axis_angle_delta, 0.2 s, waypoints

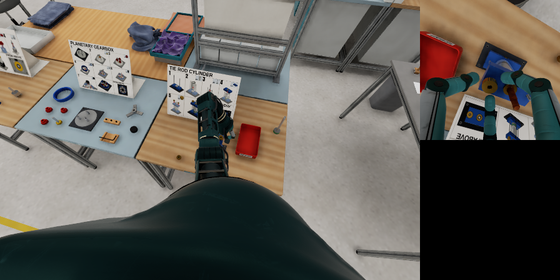R 546 57 961, 1 0 -100, 13 99 0, 41, tips 0 -29 152, 25 14 152, -26 15 153. Base. Camera 95 15 1720, 48 11 -87, 21 -98 0

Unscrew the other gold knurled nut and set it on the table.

position: 0.0 0.0 0.0; rotation: -0.01 0.02 -1.00 20.5; gripper: 4.1; thumb: 0.0 0.0 0.0; index: 0.0 0.0 0.0; middle: 0.0 -0.1 0.0
base: 0.0 0.0 0.0
